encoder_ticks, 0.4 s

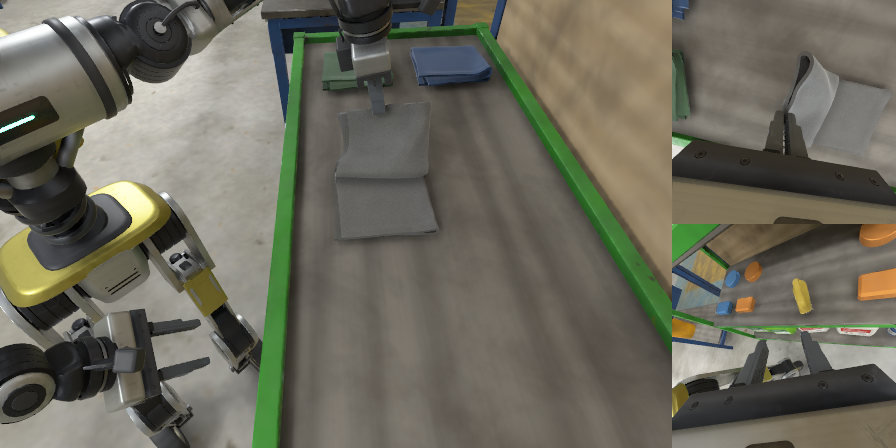R joints 74 42 -109 127 -130 26 -138, 303 20 914, 8 74 -66, 85 -40 -34, 46. L joints 36 102 -20 123 -84 103 -109, 296 436 1109, 3 20 -98, 70 -71 -13, 4. Torso joints 457. Camera 637 2 1449, -48 46 -75, 72 69 -4
2889,2531,805,3492,569,2349,478,46,2458,3206,1822,3452,1092,3215,810,4,457

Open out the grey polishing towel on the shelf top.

2888,2531,806,3492,568,2350,479,46,2571,3372,1569,3500,1102,2990,727,3,457
